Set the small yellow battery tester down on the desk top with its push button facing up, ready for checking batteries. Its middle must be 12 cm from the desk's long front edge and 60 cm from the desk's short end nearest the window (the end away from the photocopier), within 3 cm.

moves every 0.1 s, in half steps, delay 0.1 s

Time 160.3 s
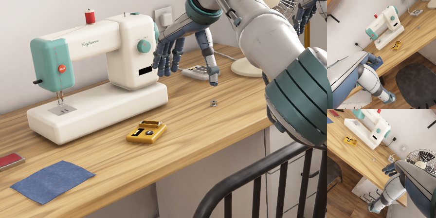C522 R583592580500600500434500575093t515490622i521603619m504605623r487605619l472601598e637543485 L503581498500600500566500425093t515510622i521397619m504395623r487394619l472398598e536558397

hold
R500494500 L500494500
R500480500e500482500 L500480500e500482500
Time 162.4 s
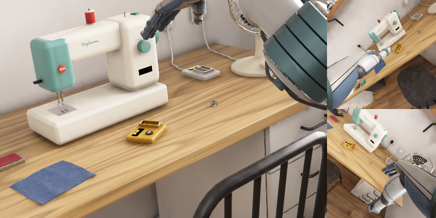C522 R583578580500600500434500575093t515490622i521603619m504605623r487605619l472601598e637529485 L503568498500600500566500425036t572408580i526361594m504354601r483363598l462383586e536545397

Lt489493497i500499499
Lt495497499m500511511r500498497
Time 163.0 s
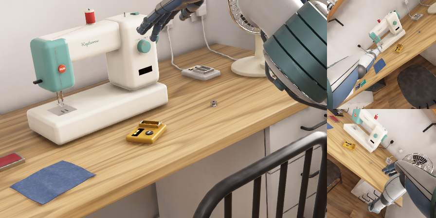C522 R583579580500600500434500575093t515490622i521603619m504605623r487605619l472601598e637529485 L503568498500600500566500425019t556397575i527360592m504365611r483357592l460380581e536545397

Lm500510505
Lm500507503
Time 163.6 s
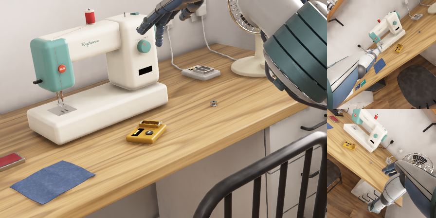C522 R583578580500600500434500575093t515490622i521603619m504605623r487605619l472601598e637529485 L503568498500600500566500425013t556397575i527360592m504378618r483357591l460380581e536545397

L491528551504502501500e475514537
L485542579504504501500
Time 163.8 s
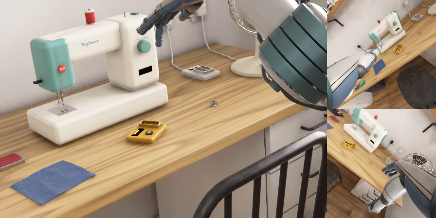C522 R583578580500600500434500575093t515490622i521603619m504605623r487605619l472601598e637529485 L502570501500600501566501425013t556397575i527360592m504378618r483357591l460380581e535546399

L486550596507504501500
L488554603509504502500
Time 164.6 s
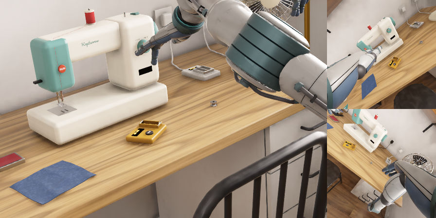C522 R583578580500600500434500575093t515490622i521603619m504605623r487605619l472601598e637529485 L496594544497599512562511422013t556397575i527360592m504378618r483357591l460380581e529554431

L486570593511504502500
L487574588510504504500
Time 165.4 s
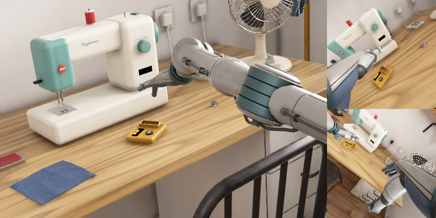C522 R583579580500600500434500575093t515490622i521603619m504605623r487605619l472601598e637529485 L491630578496597524557522421013t556397575i527360592m504378618r483357591l460380581e534582463

L498550511
L499526504
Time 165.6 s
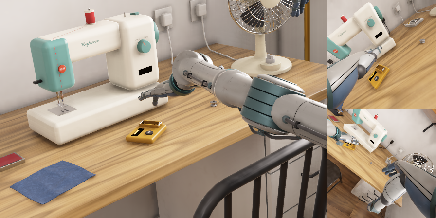C522 R583579580500600500434500575093t515490622i521603619m504605623r487605619l472601598e637529485 L491636580495597524556523421013t556397575i527360592m504378618r483357591l460380581e536588467

hold
hold
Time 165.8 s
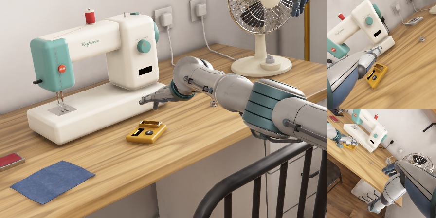C522 R583579580500600500434500575093t515490622i521603619m504605623r487605619l472601598e637529485 L491639580495597525556523421013t556397575i527360592m504378618r483357591l460380581e537590468

hold
L493512499503498500500
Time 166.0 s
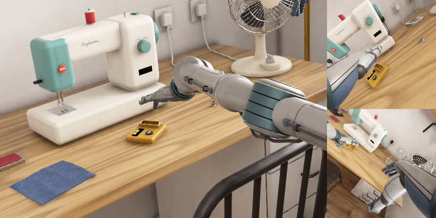C522 R583578580500600500434500575093t515490622i521603619m504605623r487605619l472601598e637529485 L491638580495597525556523421013t556397575i527360592m504378618r483357591l460380581e537590468

L487526499504498501500
L489538501504498501500
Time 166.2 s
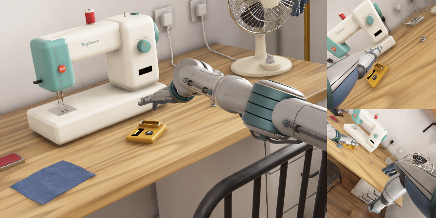C522 R583578580500600500434500575093t515490622i521603619m504605623r487605619l472601598e637529485 L490640580494596526557524421013t556397575i527360592m504378618r483357591l460380581e537591467

L494540500504498501500
L497536500
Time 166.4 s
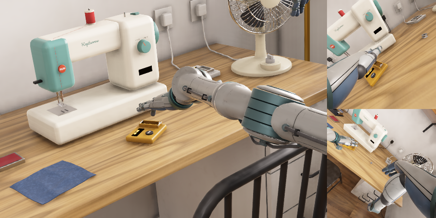C522 R583579580500600500434500575093t515490622i521603619m504605623r487605619l472601598e637529485 L489644580494596527557526422013t556397575i527360592m504378618r483357591l460380581e537593467

L499526499
L501518501
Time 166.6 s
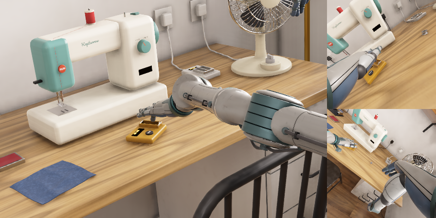C522 R583578580500600500434500575093t515490622i521603619m504605623r487605619l472601598e637529485 L489648580493596528557526422013t556397575i527360592m504378618r483357591l460380581e536595467

L501512501
L509504502
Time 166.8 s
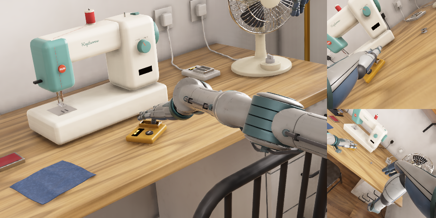C522 R583578580500600500434500575093t515490622i521603619m504605623r487605619l472601598e637529485 L489650580493596528557526422013t556397575i527360592m504378618r483357591l460380581e537597468

L519500506497504500500
L536496511496506499500
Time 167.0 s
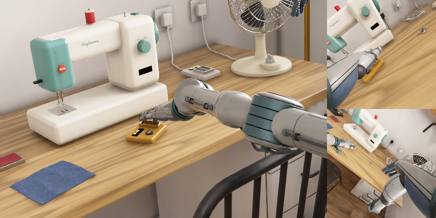C522 R583579580500600500434500575093t515490622i521603619m504605623r487605619l472601598e637529485 L490650580493596527557526422013t556397575i527360592m504378618r483357591l460380581e537596468

L549496515496508496500
L555496517497508497500
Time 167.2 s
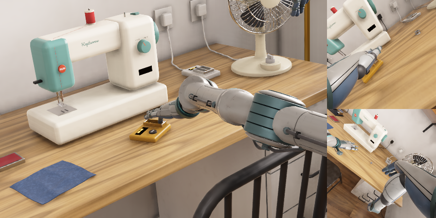C522 R583578580500600500434500575093t515490622i521603619m504605623r487605619l472601598e637529485 L495650582495596526555524420013t556397575i527360592m504378618r483357591l460380581e538596468

L555498517499508499500
L555500517500508500500
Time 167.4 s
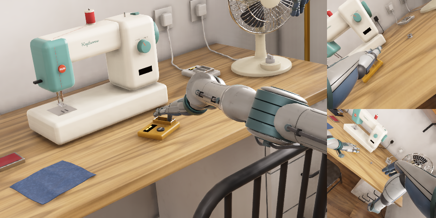C522 R583578580500600500434500575093t515490622i521603619m504605623r487605619l472601598e637529485 L501650584497597525553523418013t556397575i527360592m504378618r483357591l460380581e538595469

L555500517500510500500
L555500517500510500500
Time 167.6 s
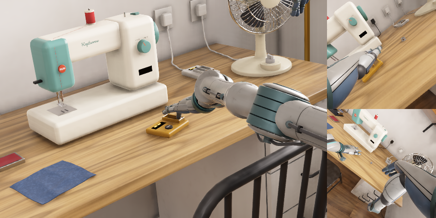C522 R583578580500600500434500575093t515490622i521603619m504605623r487605619l472601598e637529485 L507649586497597526550523417013t556397575i527360592m504378618r483357591l460380581e539593470

L555500517500508500500
L553500516500508500500
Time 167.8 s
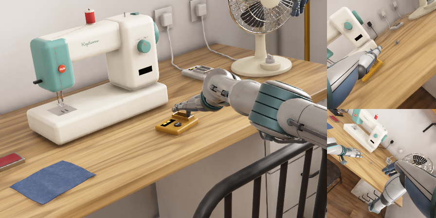C522 R583578580500600500434500575093t515490622i521603619m504605623r487605619l472601598e637529485 L513649588498597526547523415013t556397575i527360592m504378618r483357591l460380581e540593470

L552500517500508500500
L543500515500508500500
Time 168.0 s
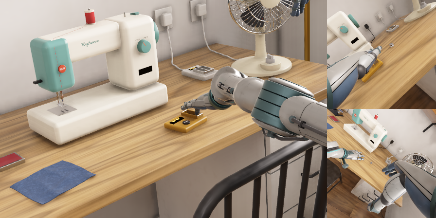C522 R583578580500600500434500575093t515490622i521603619m504605623r487605619l472601598e637529485 L519649589499597526544523414013t556397575i527360592m504378618r483357591l460380581e541592471

L533500511500506500500
L519500506
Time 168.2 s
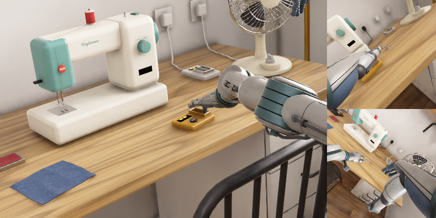C522 R583578580500600500434500575093t515490622i521603619m504605623r487605619l472601598e637529485 L523649591499597526542523412013t556397575i527360592m504378618r483357591l460380581e543592472

hold
hold
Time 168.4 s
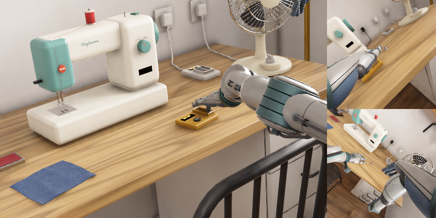C522 R583578580500600500434500575093t515490622i521603619m504605623r487605619l472601598e637529485 L525649592500597526542523412013t556397575i527360592m504378618r483357591l460380581e544592473

L499490499
L500476500
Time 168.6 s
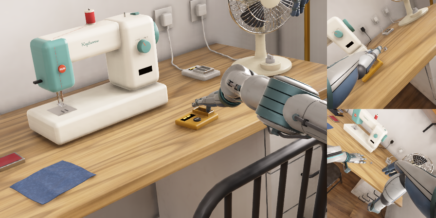C522 R583578580500600500434500575093t515490622i521603619m504605623r487605619l472601598e637529485 L525649591500597526542523412013t556397575i527360592m504378618r483357591l460380581e544592473

L501458499
L501446496e498462493
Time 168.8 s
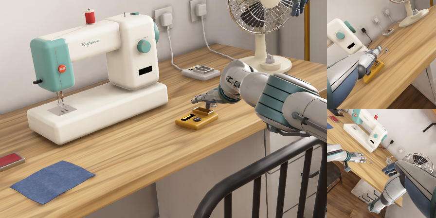C522 R583579580500600500434500575093t515490622i521603619m504605623r487605619l472601598e637529485 L525646592500597526542524412013t556397575i527360592m504378618r483357591l460380581e544590473

L502432489
L509424478
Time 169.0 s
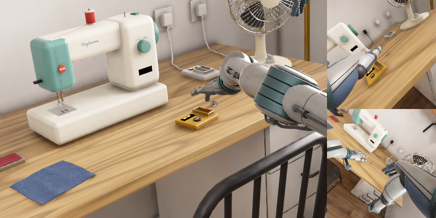C522 R583579580500600500434500575093t515490622i521603619m504605623r487605619l472601598e637529485 L525639591500597526542524412013t556397575i527360592m504378618r483357591l460380581e543586472

L511426464
L515430454
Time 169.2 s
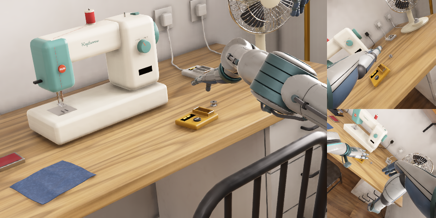C522 R583579580500600500434500575093t515490622i521603619m504605623r487605619l472601598e637529485 L526631588500597526542524412013t556397575i527360592m504378618r483357591l460380581e542580469

L517438445497502500500
L517446443
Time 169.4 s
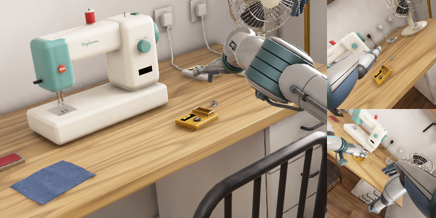C522 R583578580500600500434500575093t515490622i521603619m504605623r487605619l472601598e637529485 L528623583500597526542524412013t556397575i527360592m504378618r483357591l460380581e539572464

L516456450
L514468461
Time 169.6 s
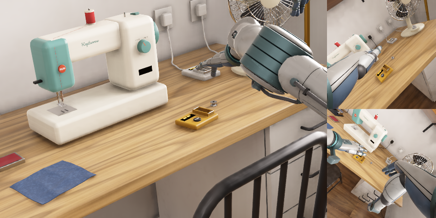C522 R583578580500600500434500575093t515490622i521603619m504605623r487605619l472601598e637529485 L529617576499597526541524412013t556397575i527360592m504378618r483357591l460380581e537566458

L508486480
hold
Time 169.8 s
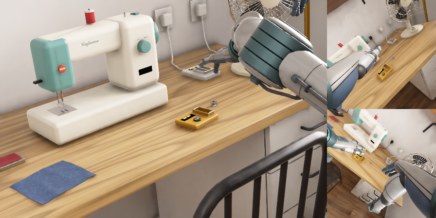C522 R583578580500600500434500575093t515490622i521603619m504605623r487605619l472601598e637529485 L531614573500597526541524412013t556397575i527360592m504378618r483357591l460380581e535562453

hold
L500500500
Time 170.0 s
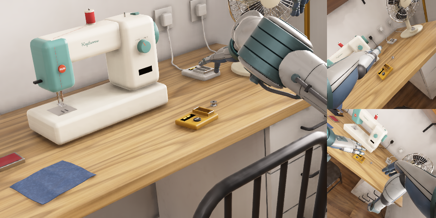C522 R583579580500600500434500575093t515490622i521603619m504605623r487605619l472601598e637529485 L531614572500597525541523412013t556397575i527360592m504378618r483357591l460380581e535561453

hold
hold
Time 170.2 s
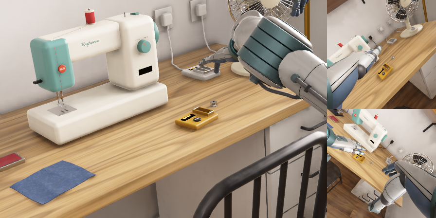C522 R583579580500600500434500575093t515490622i521603619m504605623r487605619l472601598e637529485 L531614572500597525541523412013t556397575i527360592m504378618r483357591l460380581e535561453

hold
hold
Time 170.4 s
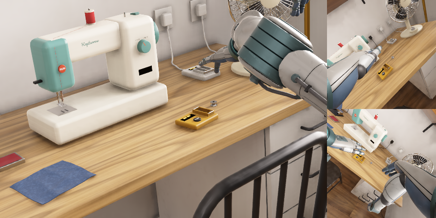C522 R583578580500600500434500575093t515490622i521603619m504605623r487605619l472601598e637529485 L531614572500597525541523412013t556397575i527360592m504378618r483357591l460380581e535561453

hold
hold
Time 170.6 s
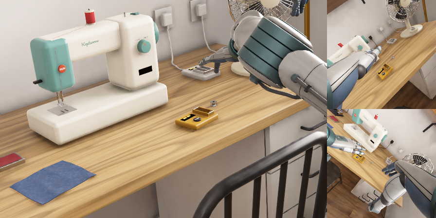C522 R583579580500600500434500575093t515490622i521603619m504605623r487605619l472601598e637529485 L531614572500597525541523412013t556397575i527360592m504378618r483357591l460380581e535561453

hold
hold
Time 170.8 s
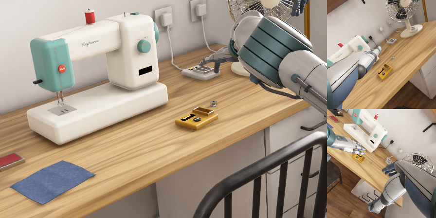C522 R583578580500600500434500575093t515490622i521603619m504605623r487605619l472601598e637529485 L531614572500597525541523412013t556397575i527360592m504378618r483357591l460380581e535561453

hold
hold
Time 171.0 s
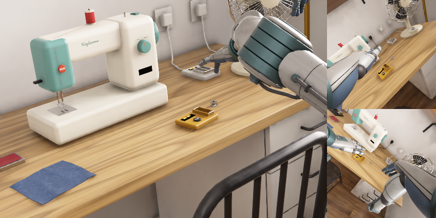C522 R583578580500600500434500575093t515490622i521603619m504605623r487605619l472601598e637529485 L531614572500597525541523412013t556397575i527360592m504378618r483357591l460380581e535561453

hold
hold
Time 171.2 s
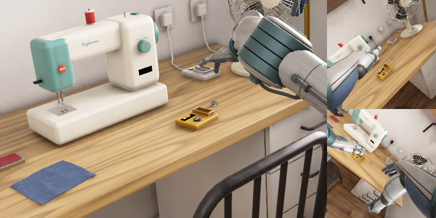C522 R583578580500600500434500575093t515490622i521603619m504605623r487605619l472601598e637529485 L531614572500597525541523412013t556397575i527360592m504378618r483357591l460380581e535561453

hold
hold
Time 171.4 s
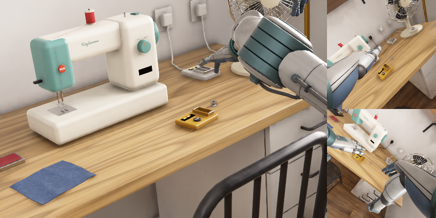C522 R583578580500600500434500575093t515490622i521603619m504605623r487605619l472601598e637529485 L531614572500597525541523412013t556397575i527360592m504378618r483357591l460380581e535561453

done
